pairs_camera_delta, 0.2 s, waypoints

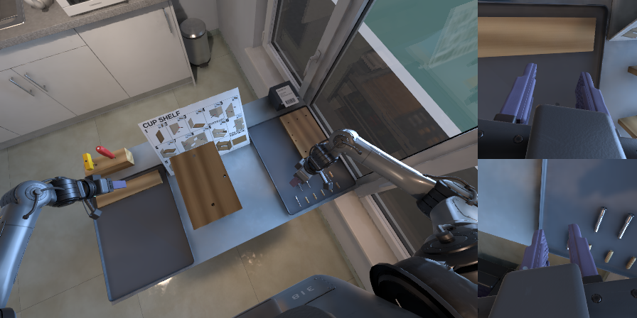R 239 93 864, -23 50 83, 70 -51 50, 26. L -476 106 797, 16 4 99, 95 -27 -14, 47. Base. Camera 964, 0 -33 -94

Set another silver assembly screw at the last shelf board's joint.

R: position x=+17 y=-1 z=+11 rotation rx=-3.0 ry=+8.2 rz=+0.9 | L: position x=-18 y=+2 z=+2 rotation rx=-6.7 ry=-4.0 rz=-3.7 | base forward=+0 left=+0 turn_left=+0.0
